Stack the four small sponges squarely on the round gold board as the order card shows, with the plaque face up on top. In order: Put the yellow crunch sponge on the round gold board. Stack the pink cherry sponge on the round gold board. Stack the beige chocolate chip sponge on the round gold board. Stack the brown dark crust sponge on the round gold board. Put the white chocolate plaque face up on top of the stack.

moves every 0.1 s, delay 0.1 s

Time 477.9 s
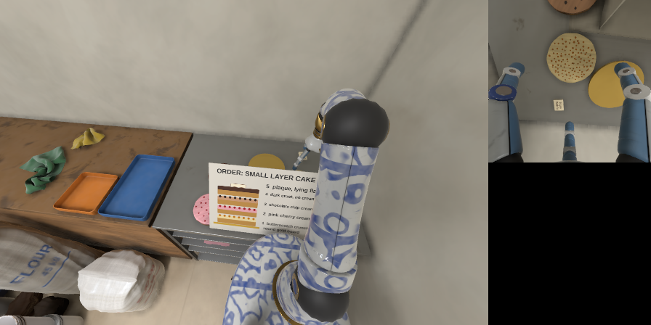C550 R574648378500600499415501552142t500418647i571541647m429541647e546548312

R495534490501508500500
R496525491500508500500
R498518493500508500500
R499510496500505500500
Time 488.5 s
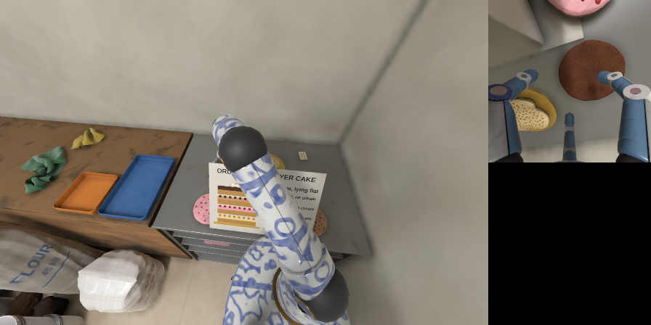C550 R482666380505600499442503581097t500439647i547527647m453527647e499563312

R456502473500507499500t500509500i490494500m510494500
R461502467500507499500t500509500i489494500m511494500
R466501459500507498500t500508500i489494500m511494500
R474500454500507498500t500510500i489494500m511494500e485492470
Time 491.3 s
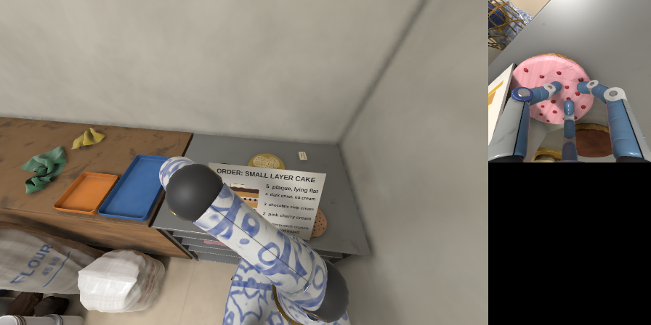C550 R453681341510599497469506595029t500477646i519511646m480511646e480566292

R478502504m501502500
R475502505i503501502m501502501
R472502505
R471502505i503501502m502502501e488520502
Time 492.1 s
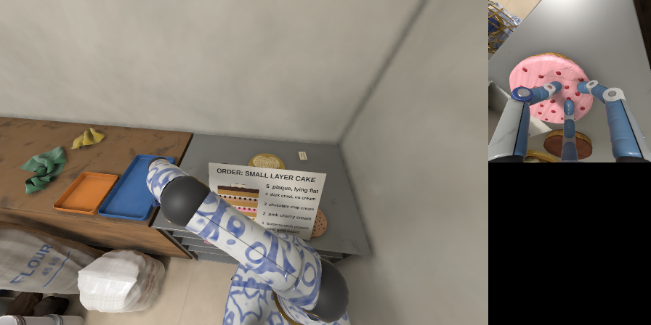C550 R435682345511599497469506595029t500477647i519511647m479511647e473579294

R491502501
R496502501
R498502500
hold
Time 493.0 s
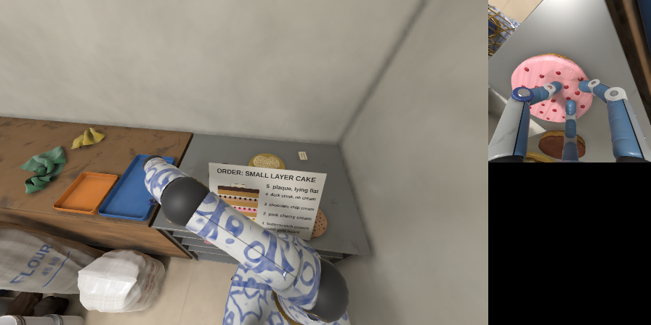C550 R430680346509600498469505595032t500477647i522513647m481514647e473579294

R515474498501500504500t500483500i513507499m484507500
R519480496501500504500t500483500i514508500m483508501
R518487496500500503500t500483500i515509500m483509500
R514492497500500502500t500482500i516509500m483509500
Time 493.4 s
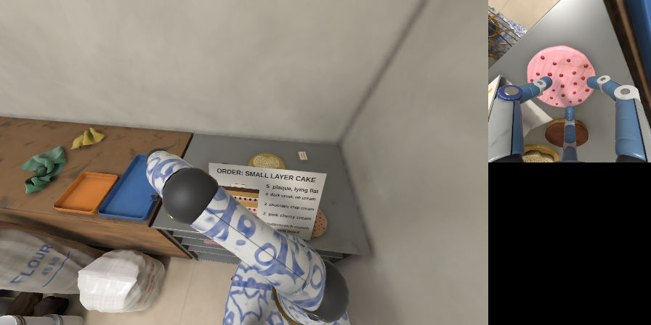C550 R435670345503600499469501595066t500458647i536520647m465521647e479567291

R508497499t500482500i516510500m484509500
R503499500500500500500t500482500i516510500m484509500
Rt500482499i516509499m484509499
R500500500t500481499i516509499m484509499
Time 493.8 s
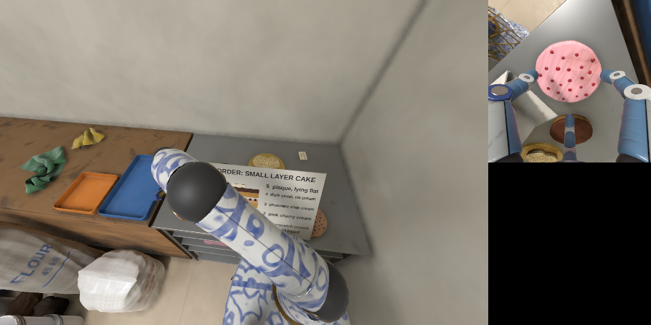C550 R439668344500600500468500595111t500436647i555532647m445532647e482563290

Rt500486498i516509496m484509496
Rt500485495i515509494m485509494
Rt500490495
hold
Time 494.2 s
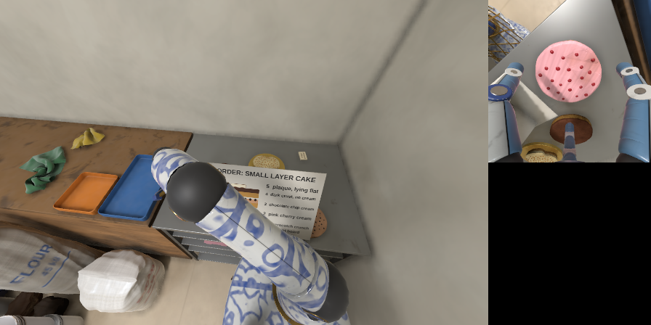C550 R439668344501600500468501595142t500415645i574543644m426543644e482563290

Rt500497498i502501498m498501498
hold
hold
R500501500
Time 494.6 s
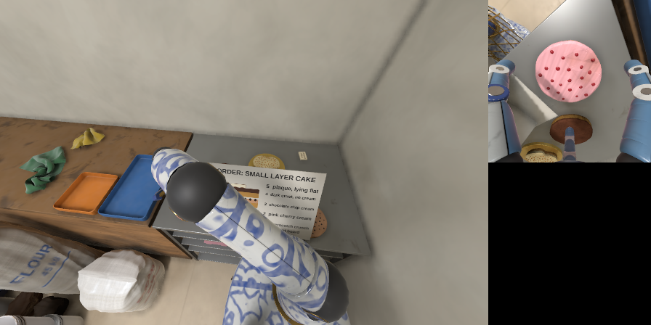C550 R439668344501600500468501595142t500408641i579546641m421546641e482563290

R500508500
R500517500
R500526500
R500531499
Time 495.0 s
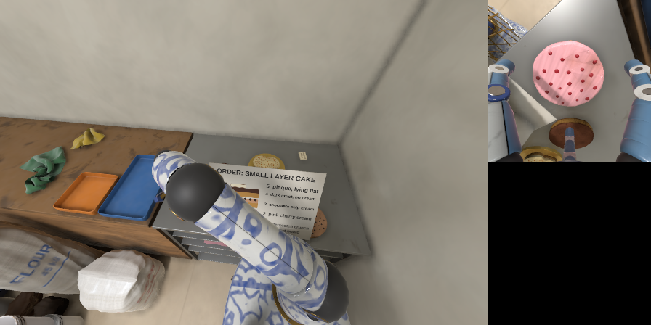C550 R439673344501600499468501595142t500408641i580546640m420546640e481565291

R500529499
R500522500e492512502
R500515500
R499509499
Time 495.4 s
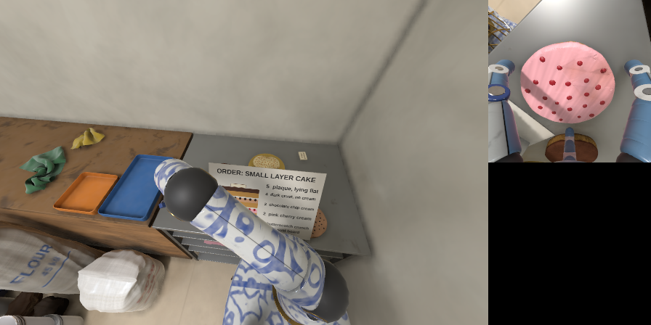C550 R439684344501600499469501595142t500408641i580546640m420546640e478571293

R500504499
hold
hold
Rt500505503i499499501m501499501
R500500500t500511506i494496505m506496505
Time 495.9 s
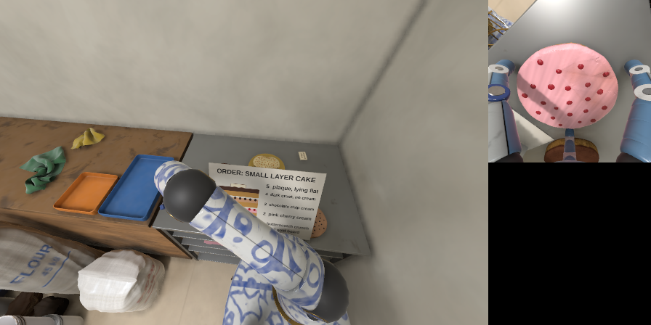C550 R438685344501600500468501595142t500408641i580546640m420546640e477572293

Rt500513505i491495506m509495506
Rt500510503i490494505m510494505
Rt500506501i489494503m511494503
Ri491495501m509495501
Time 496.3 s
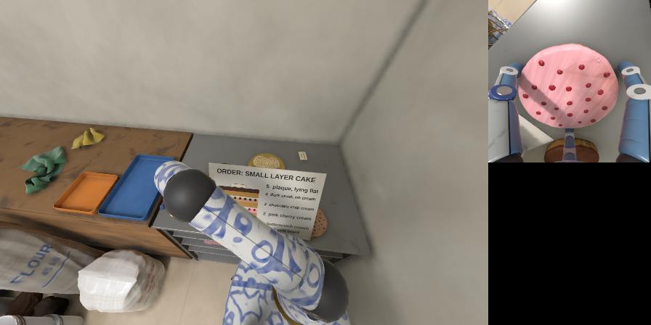C550 R438686344501600500468501595142t500420646i572542646m427542645e477572293

Ri495497500
Rt500504500i496498500m505497500
Ri496498500m505497500
Rt500505501
Rt500505501m503498501
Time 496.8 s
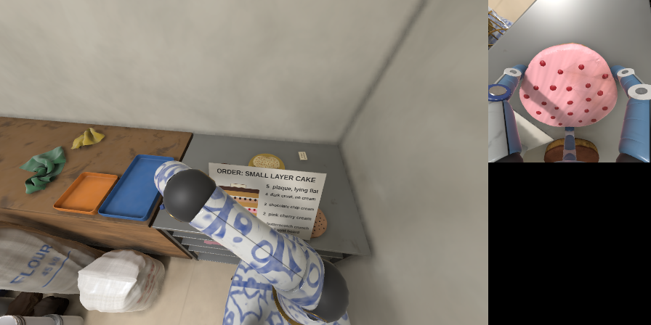C550 R438686344501600500468501595134t500424646i564537646m436537646e477572293

hold
Rt500504501i493496502m508495502
R501500500t500513503i480489503m521488503
R501501500t500522503i469482501m533481501
Rt500525502i467481499m533481499
R500502500500500500500t500516500i478487499m521488499
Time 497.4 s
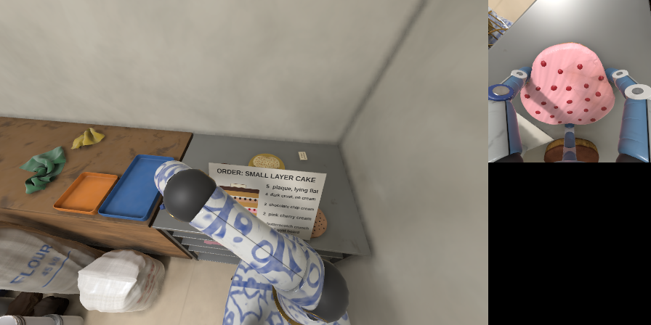C550 R438685344500600500468500595109t500434649i553531648m448530648e477572294

Rt500510498i489493498m511494498
Rt500509498i493496498m507497498
Rt500508498i494497498m505498498
Ri495497499
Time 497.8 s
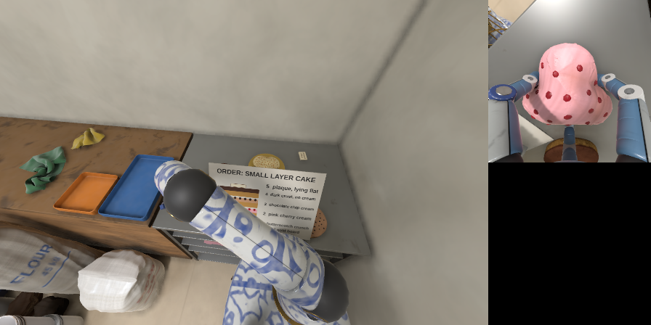C550 R438685344500600500468500595081t500446648i541523647m461522647e477572294

R501499499t500505499i496498499m503499499
R501496500i496498500m503499500
R500490500i497498500m502499500
R500485500t500502500i497498500
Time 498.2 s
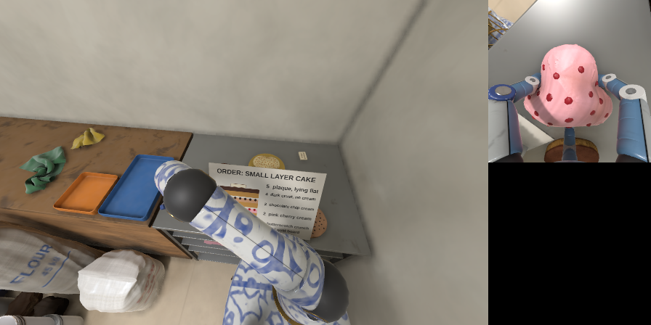C550 R439685344500600500468500595079t500449647i540523646m461522646e477571293

R501480500i497498500m502499500
R501476500
R501475500i498499500m502499500
R501477499t500502500m502499500
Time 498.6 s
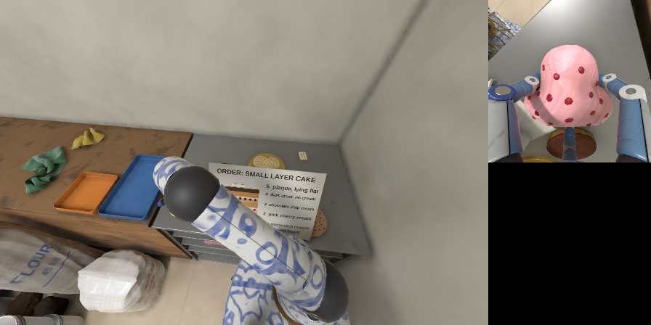C550 R439677344500600500469500595080t500449647i541524647m460523647e479567292

R501482500
R500491500
hold
R500499500
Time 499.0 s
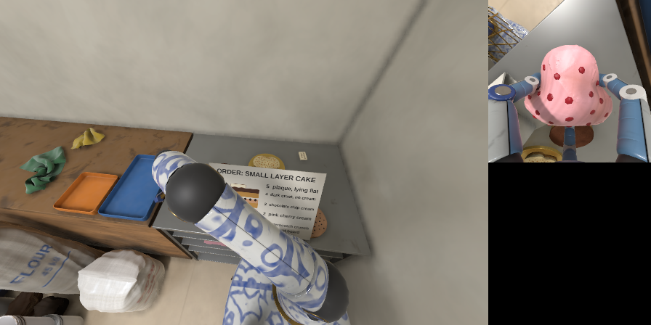C550 R439670344500600500468500595081t500448647i542524647m460523647e482564290

hold
hold
R505497506
R510493512
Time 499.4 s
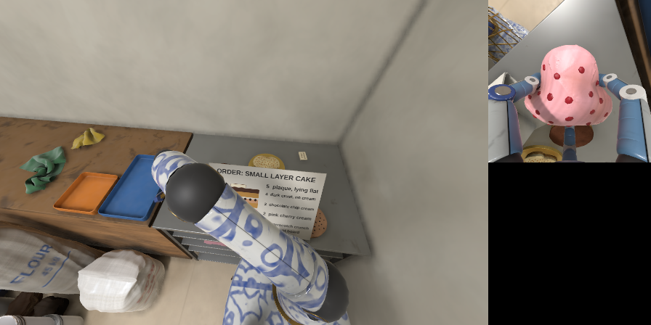C550 R439670344500600500468500595081t500448647i542524647m460523647e482564290

R516490519
R520489524
R524490531
R527490535
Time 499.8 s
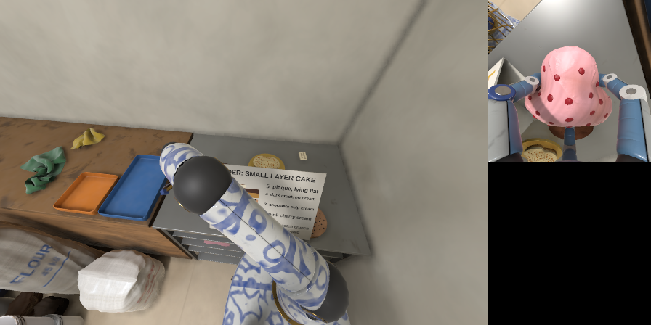C550 R444667350500600500468500595081t500448647i542524647m460523647e485562294

R533494536
R540497534e513500518
R545499530e515498516
R547498526e517496515
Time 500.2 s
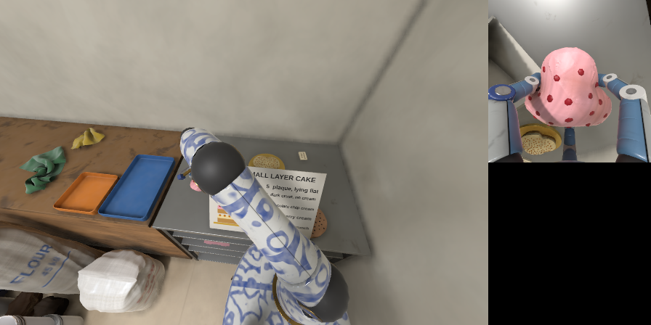C550 R459664366500600500468501595081t500448647i542524647m460523647e490562302

R549497525
R549497524
R550499523
R551500523
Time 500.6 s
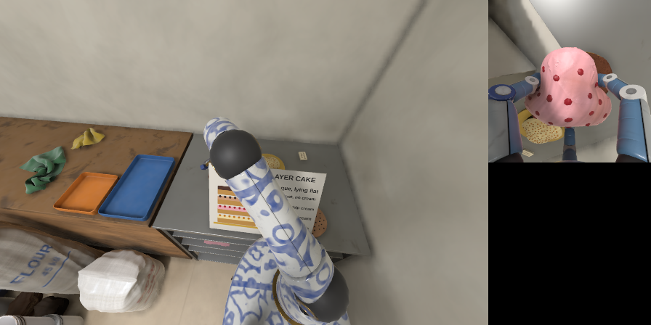C550 R479664377500600500468500595081t500448647i542524647m460523647e498561309

R551500523
R551499524
R551498523
R552498523
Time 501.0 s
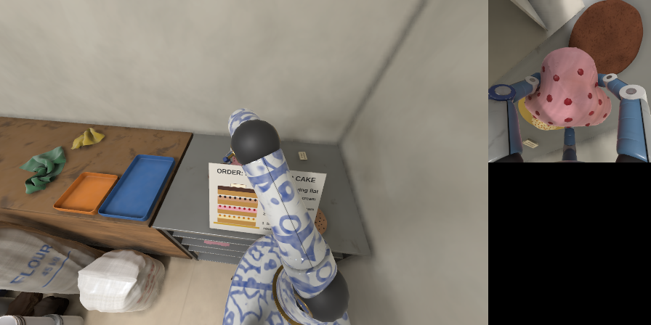C550 R498664385500600500468500595081t500448647i542524647m460523647e508561316

R550501522e519509517
R547506521
R538514518
R529519514
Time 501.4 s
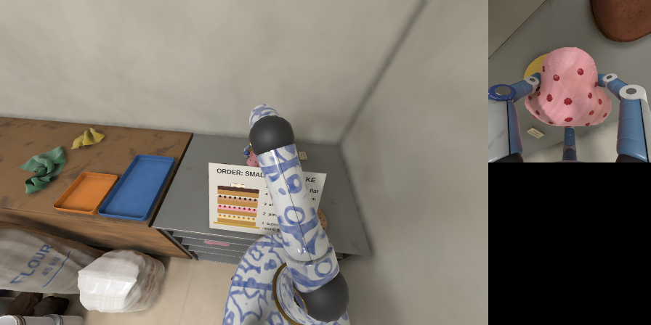C550 R522665396500600499468501595081t500448647i542524647m460523647e517565324

R518522508
R510522504
R504517501
R501511500t500501500m502499500
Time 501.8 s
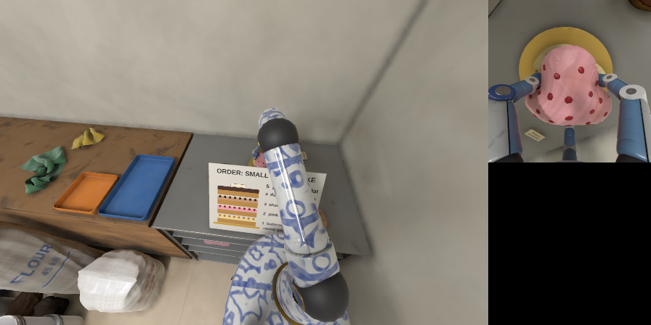C550 R531674400500600499468501595081t500448647i542524647m460523647e521571330

R500505499t500495501i504502501m495503501
Rt500483502i517510502m482510502
Rt500476500i525514500m474515500
Ri523513498m477513498
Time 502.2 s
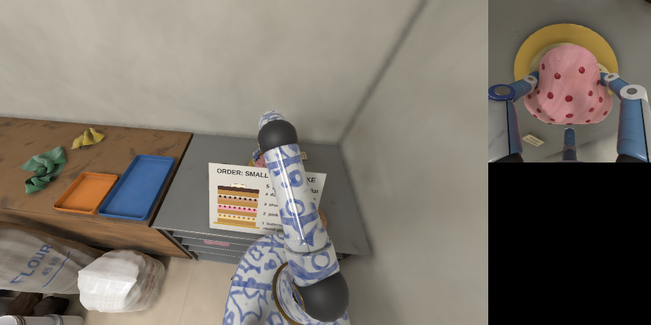C550 R531677400500600500468501595089t500445647i544526648m456525648e521572331

Rt500487498i513507497
Ri504502499m495503499
hold
Rt500500499m501500500
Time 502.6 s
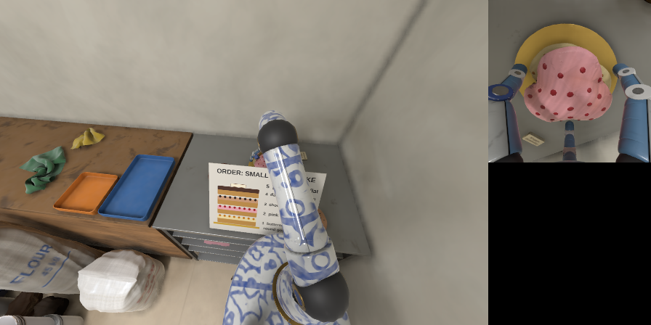C550 R531677400500600500468500595142t500421647i569540647m431540647e521572331

Rt500501500
hold
hold
R501489499
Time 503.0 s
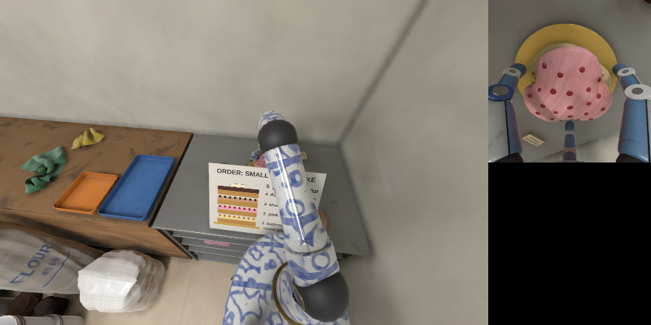C550 R531677400500600500468500595142t500421647i568539647m432540647e521572331

R503478498
R510471494
R518469489
R530474482500501502500
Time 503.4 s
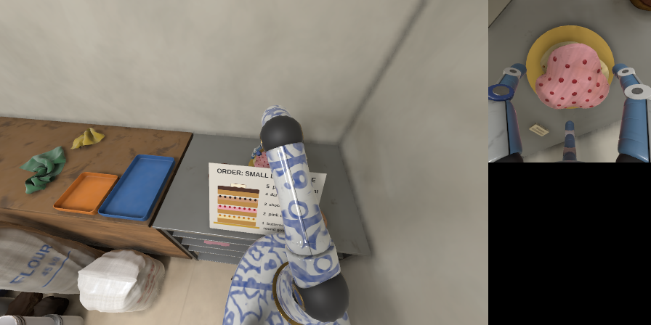C550 R533669399500600500468500595142t500421647i568539647m432540647e522568328

R540483476500501504500t500503500i498499500m502499500
R547492473500502505500t500508500i493496500m507496500e525481488
R549498473500502505500t500512500i490495500m510494500
R550500472499502504500t500510500i491495500m509494500
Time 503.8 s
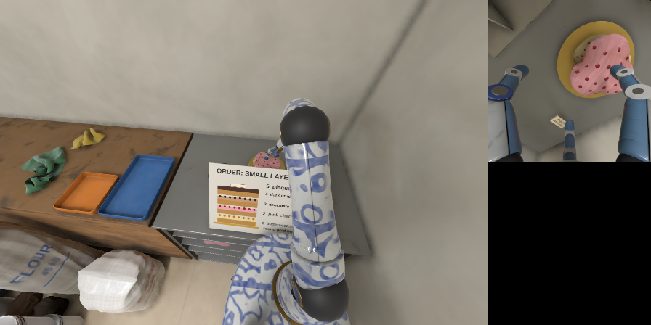C550 R550662388495600501471497596131t500426647i564537647m436537647e531557322

R551499471499501504500t500507500i491495500m509494500
R550499470500501505500t500505500i491495500m509494500
R548499471500502505500t500505500i491495500m510495500
R548500472500502504500t500506500i491495500m510495500
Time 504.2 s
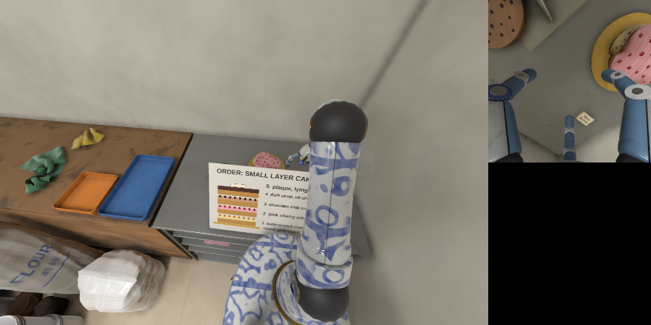C550 R571661376488599502473495596107t500436647i552530647m448530647e544553318

R549501472500502504500t500507500i491495500m510495500
R546500467500502505500t500508500i491494500m510494500e526499494
R539499461500502505500t500508500i491494500m510494500
R521500455500501504500t500508500i490494500m510494500
